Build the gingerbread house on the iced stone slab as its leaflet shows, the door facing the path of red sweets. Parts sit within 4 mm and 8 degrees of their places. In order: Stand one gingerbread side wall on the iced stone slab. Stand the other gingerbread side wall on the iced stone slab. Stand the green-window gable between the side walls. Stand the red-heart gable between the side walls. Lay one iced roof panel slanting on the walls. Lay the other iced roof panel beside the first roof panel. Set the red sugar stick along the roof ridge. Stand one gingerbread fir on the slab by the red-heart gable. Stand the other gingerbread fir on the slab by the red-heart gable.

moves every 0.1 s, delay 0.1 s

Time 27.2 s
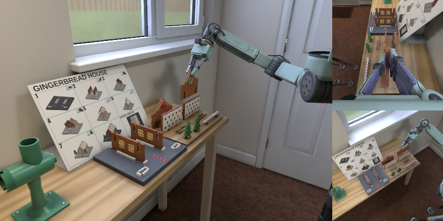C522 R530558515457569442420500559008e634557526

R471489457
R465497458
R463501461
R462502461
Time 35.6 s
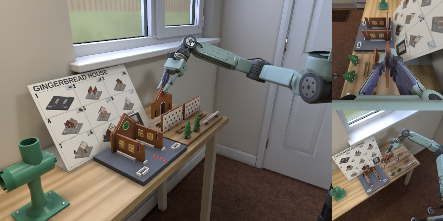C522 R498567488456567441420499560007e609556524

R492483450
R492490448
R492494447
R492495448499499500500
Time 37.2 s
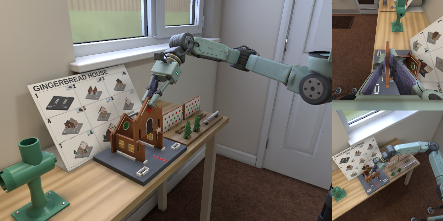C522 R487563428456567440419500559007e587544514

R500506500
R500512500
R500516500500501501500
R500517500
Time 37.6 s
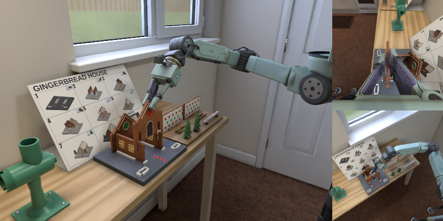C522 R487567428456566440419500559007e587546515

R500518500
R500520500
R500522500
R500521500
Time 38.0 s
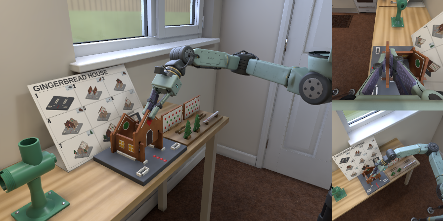C522 R487576428455566440420499559007e588551516

R500520501
R500519501
R500511500
R500504500501500500500
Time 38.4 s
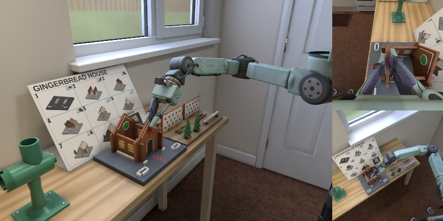C522 R487583428455566440420499559007e589555516

hold
hold
R500500500500500500519
hold
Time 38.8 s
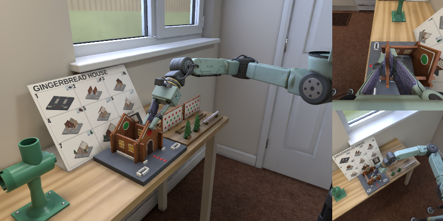C522 R487583428455567440419499559008e589554516

R500500500
hold
hold
hold
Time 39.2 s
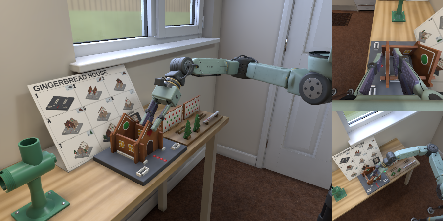C522 R487583428455567441419499559026e589554516

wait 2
R503488506
R507478514
R512483530
R516496544500500499500
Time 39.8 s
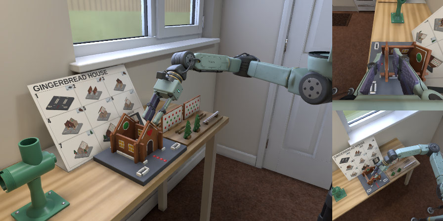C522 R490578433455567441419499559026e591552517

R518503552
R519505553
R518506551500499499500
R518506552
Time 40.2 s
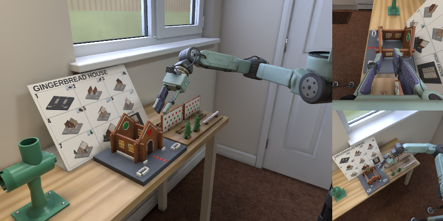C522 R498579455455567441420499560026e606557523

R518506554501500499500
R517506551501500499500
R514505541
R510503529
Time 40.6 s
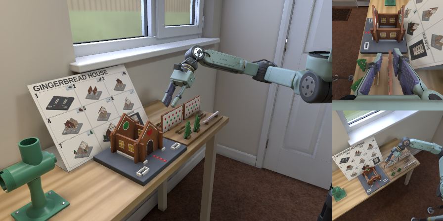C522 R506581477456568441420500559026e618562525

R505502516
R502501506
hold
hold
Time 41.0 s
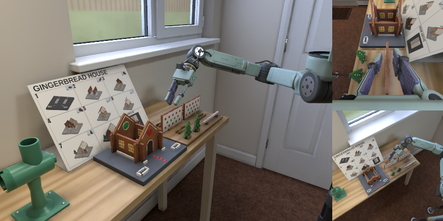C522 R508582482457568441419500559026e622563525

R498509497
R496517494501500499500
R496521493
R496522493
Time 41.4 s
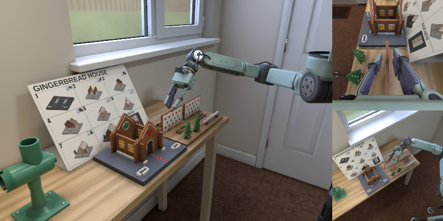C522 R507587481457569442419500559026e621565525

R496520494
R497514496
R498508497
hold
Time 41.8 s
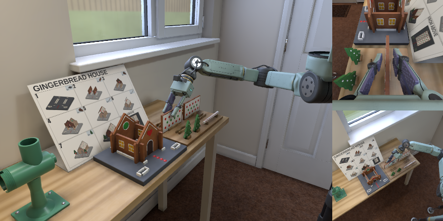C522 R505594479457569441419500559026e620568524

R500500500
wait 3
R500500500500500500481
hold
hold
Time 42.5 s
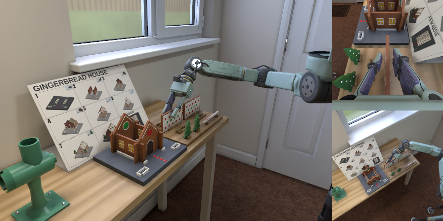C522 R505594479457569442419500559022e620568524

hold
hold
hold
R500493500
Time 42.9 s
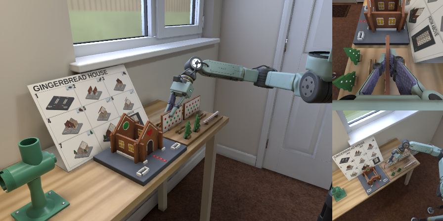C522 R505594479457569442419500559008e620568524

R500480500
R500468499498503500500
R499463498495509499500
R496463496492513499500
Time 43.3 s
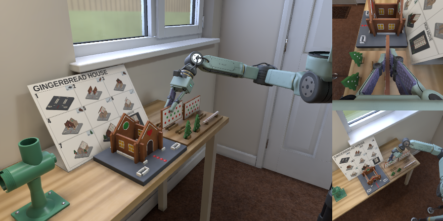C522 R505584478455568442422502562008e621563525

R493466492491515499500
R490472487491516499500
R487477482490517499500
R484481478490516499500
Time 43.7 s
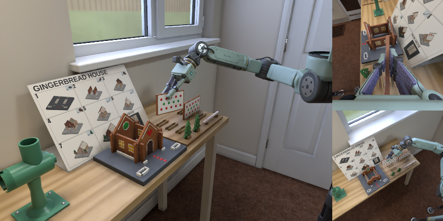C522 R502571474443561445438512578008e622556526

R481484474491516498500
R480486472491516498500
R479487472491516499500
R479487473490516499500
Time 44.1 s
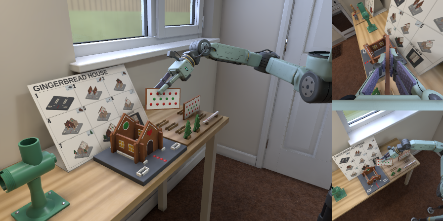C522 R493564463432556452459525588008e616545525

R479487471490517499500
R479487471491517499500
R480487471491516499500e476464485
R480487472491516499500e471478485
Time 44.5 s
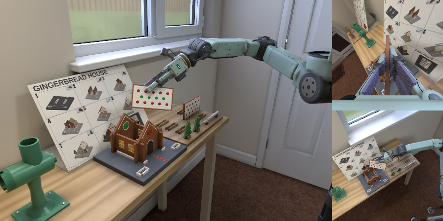C522 R484558450422551463482539590008e607528520

R480487473491516498500e468488485
R479486472490517499500
R479486471490517499500
R480489474491517499500
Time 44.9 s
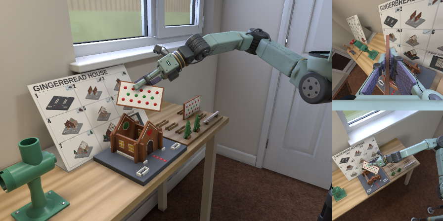C522 R475553438416548475504551586008e592525513

R482495477491517499500
R487506483491517499500e469506481
R491519489490517499500e474512485
R497533498491515499500e481520492
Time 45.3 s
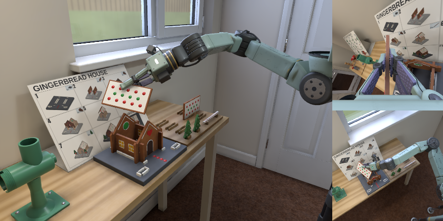C522 R468553429412547490525562574008e578528505

R503544505492514498500e487528498
R506545508493512498500e492529501
R505535507495508499500e497523503
R503522505497505500500e498515501
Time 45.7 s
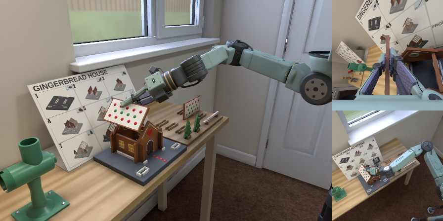C522 R469570431413549501540569560008e574539505

R502511502
R501503500
R500500500500501500500
hold
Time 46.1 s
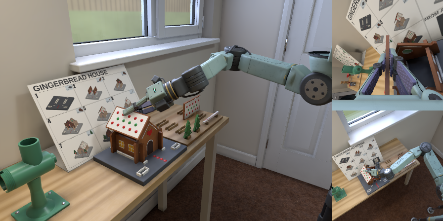C522 R469574432413548503541571558008e573541505

R500500500
hold
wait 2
R502504502500499500500
R503509504
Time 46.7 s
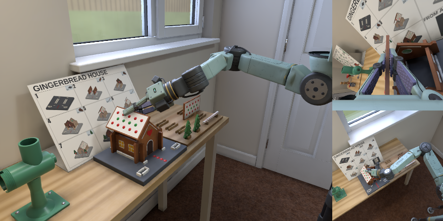C522 R469575432413548504542571557008e574542505

R503510504500499500500
R502508502
R501506502
R501506502
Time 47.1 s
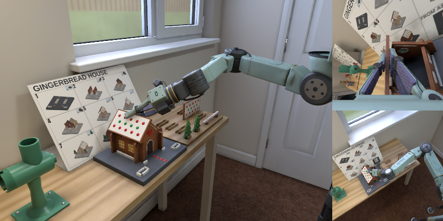C522 R470578434413548503541571558008e575544507

hold
hold
hold
R500501500500500500518
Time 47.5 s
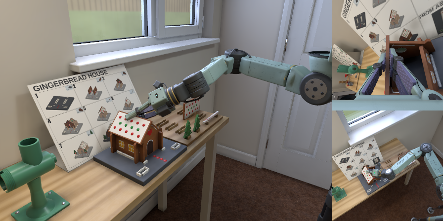C522 R471580434412548503541571558008e575545507

hold
R500500500
hold
hold
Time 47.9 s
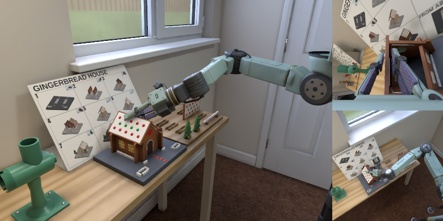C522 R471580434412548503541571558023e575545507

hold
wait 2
R512493500e506492504
R525486500500501499500e511486507
R531484500501505497500e505481500
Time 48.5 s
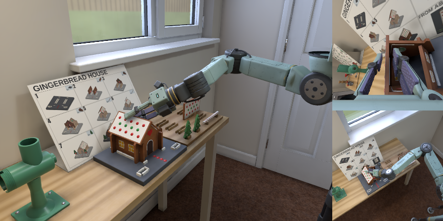C522 R473579434412548503541571558026e576544508

R531485501502511494500
R527488502503515492500
R525491505504517491500
R521495509504517490500
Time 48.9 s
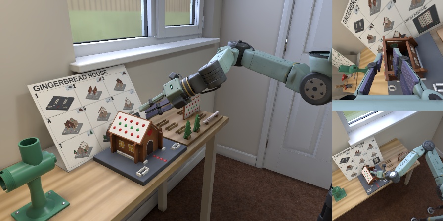C522 R486572434417554516553566553026e576535506

R518499514504517490500
R515504519504518490500
R514507523503518491500
R512509526503517491500
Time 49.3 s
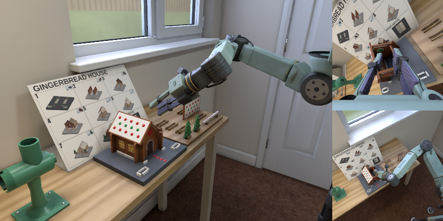C522 R495572441435564540576553538026e571529499

R511511528504517490500
R510512528504517490500e496492493
R510512529504518491500e499483492
R511511528504517491500e498487492
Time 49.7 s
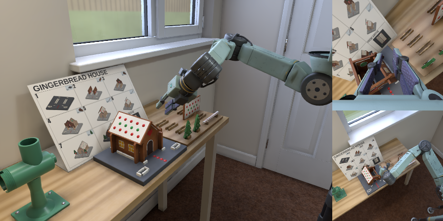C522 R500577453457570557590540519026e569526497

R511511528504517491500e497495494
R511512528503517491500e498492494
R511511528503517491500e498491493
R511510528504517491500e496494493
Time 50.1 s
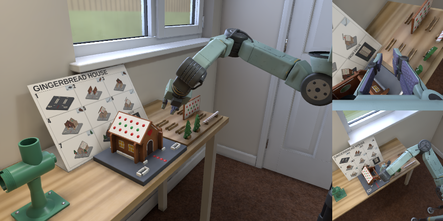C522 R505582465482570569596527497026e569522494

R511511528504517490500e496494492
R510511527503517491500e496496493
R511511527503517491500e495498493
R511511527503516491500e494499493
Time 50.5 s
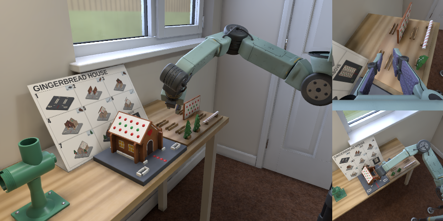C522 R509586476507568573596516476026e567521492

R510510527504516491500e494499492
R511510527504517491500e493501491
R510510525503516492500e493506494
R508508521503513493500e494506496
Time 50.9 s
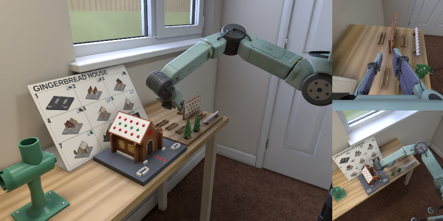C522 R514591489537560570587504451026e564522488

R506506515502509495500e494503495
R504503508501505497500
R501501503
hold
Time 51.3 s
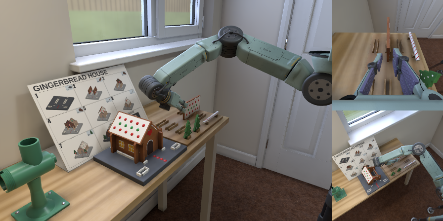C522 R517593494549556566581499441026e562523487

hold
R503505504
R507509508501500501500
R508509510
